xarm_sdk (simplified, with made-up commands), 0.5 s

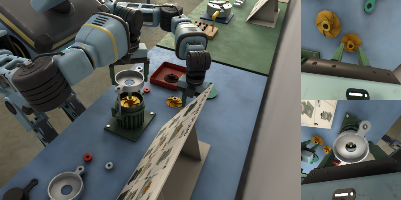R 415 -26 209, 0 0 -100, -76 -65 0, 99. L 595 131 47, -1 0 -100, 100 2 -1, 40. Base. Camera 793 -614 707, -34 68 -65, 88 47 3
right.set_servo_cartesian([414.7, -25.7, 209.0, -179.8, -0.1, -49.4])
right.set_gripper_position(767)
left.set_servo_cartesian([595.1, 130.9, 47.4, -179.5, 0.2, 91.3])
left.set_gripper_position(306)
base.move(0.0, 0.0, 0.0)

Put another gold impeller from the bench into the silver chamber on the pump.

right.set_servo_cartesian([414.9, -25.1, 147.0, -179.8, -0.1, -49.4])
right.set_gripper_position(692)
left.set_servo_cartesian([594.9, 130.5, 26.4, -179.5, 0.1, 91.3])
base.move(0.0, -0.1, 0.0)
